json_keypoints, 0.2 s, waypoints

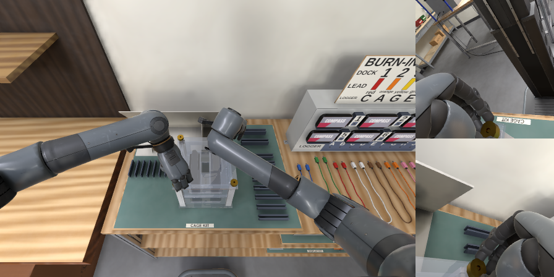R 600 -101 228, 1 0 -100, 88 -48 1, 10, tips 11 33 123, 25 63 125, 6 54 122, -13 55 121. L 408 100 228, 0 1 -100, 78 63 1, 16, tips 17 -29 123, 25 -64 124, 6 -58 124, -14 -58 121. Base. Head -1 52. Camera 126 -4 816, 62 -1 -78, -1 -100 0
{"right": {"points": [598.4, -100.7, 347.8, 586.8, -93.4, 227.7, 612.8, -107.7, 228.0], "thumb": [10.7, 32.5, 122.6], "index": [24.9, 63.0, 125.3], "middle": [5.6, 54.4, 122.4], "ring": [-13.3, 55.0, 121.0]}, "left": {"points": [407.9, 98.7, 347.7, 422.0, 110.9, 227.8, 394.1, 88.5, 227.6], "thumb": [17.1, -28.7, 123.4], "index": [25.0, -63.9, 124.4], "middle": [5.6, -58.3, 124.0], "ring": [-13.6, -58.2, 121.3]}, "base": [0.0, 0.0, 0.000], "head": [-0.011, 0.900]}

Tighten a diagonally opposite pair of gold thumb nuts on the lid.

{"right": {"points": [600.3, -95.7, 348.6, 586.9, -87.6, 228.6, 615.2, -102.9, 228.7], "thumb": [12.0, 32.2, 122.4], "index": [24.9, 63.4, 125.1], "middle": [5.6, 57.4, 122.4], "ring": [-13.3, 57.0, 121.0]}, "left": {"points": [407.1, 99.2, 347.3, 422.2, 111.9, 227.4, 392.5, 88.2, 227.1], "thumb": [16.1, -27.7, 123.4], "index": [25.0, -65.9, 124.4], "middle": [5.6, -59.6, 123.8], "ring": [-13.6, -60.2, 121.3]}, "base": [0.1, 0.0, 0.000], "head": [-0.004, 0.896]}
